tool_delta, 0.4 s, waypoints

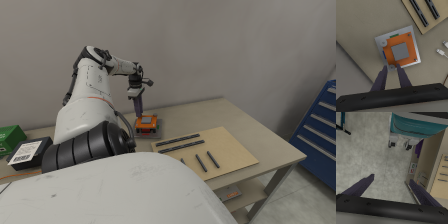R 319 187 -83, 0 100 0, -34 0 94, 128. L -168 459 699, 0 100 0, -17 0 -99, 33. Base. Head 70 33. Camera 1393, 0 54 84, 100 0 0

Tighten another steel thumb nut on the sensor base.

R501499500 L500502500500500398500 B500500500 E500500
